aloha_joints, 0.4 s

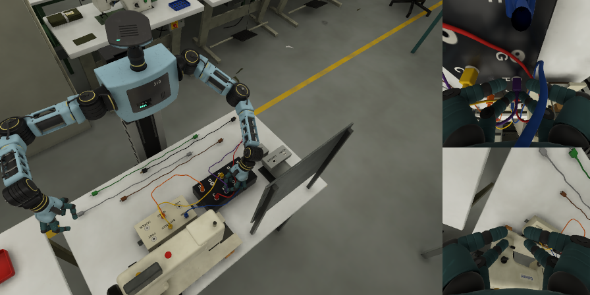R joints 94 101 -82 98 100 -89 -127, 388 -522 297, 21 15 -97, -57 82 0, 20, tips 19 -19 109, 19 18 108, -19 21 131, -19 -21 131. L joints 64 32 -76 63 -79 65 21, 567 114 99, 1 -53 -85, 100 0 1, 24, tips 19 20 109, 19 -20 109, -19 -8 132, -19 11 132. Torso joints 760. Base. Camera 959 -329 1306, -41 38 -83, 61 79 6
[1.123, 0.562, -1.334, 1.106, -1.383, 1.140, 0.370, 0.21, 0.019, 0.020, 0.109, 0.019, -0.020, 0.109, -0.019, -0.008, 0.132, -0.019, 0.011, 0.132, 1.636, 1.766, -1.438, 1.718, 1.746, -1.556, -2.212, 0.18, 0.019, -0.019, 0.109, 0.019, 0.018, 0.108, -0.019, 0.021, 0.131, -0.019, -0.021, 0.131, 0.760, 0.000, 0.000, 0.000]

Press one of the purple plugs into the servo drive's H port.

[1.117, 0.548, -1.339, 1.082, -1.388, 1.136, 0.361, 0.21, 0.019, 0.020, 0.109, 0.019, -0.020, 0.109, -0.019, -0.010, 0.130, -0.019, 0.006, 0.130, 1.636, 1.759, -1.437, 1.713, 1.744, -1.558, -2.209, 0.19, 0.019, -0.019, 0.109, 0.019, 0.018, 0.109, -0.019, 0.021, 0.131, -0.019, -0.021, 0.131, 0.760, 0.000, 0.000, 0.000]
